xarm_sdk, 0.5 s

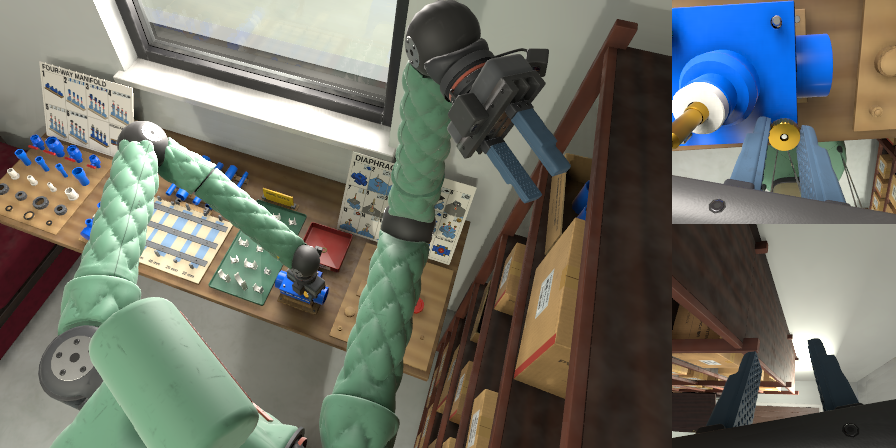R 422 -305 1091, -63 -76 -13, 4 -19 98, 40. L 581 100 112, 0 0 -100, -20 -98 0, 24. Base. Camera 46 -250 1482, 49 23 -84, 44 -90 1
right.set_servo_cartesian([422.4, -305.1, 1091.0, 97.5, 8.7, -38.5])
right.set_gripper_position(313)
left.set_servo_cartesian([580.7, 99.6, 111.8, 179.8, 0.1, -11.7])
left.set_gripper_position(183)
base.move(0.0, 0.0, 0.0)

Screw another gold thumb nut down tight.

right.set_servo_cartesian([423.2, -305.7, 1090.6, 97.5, 8.7, -38.5])
left.set_servo_cartesian([581.5, 98.7, 112.2, 179.9, -0.2, -57.7])
left.set_gripper_position(112)
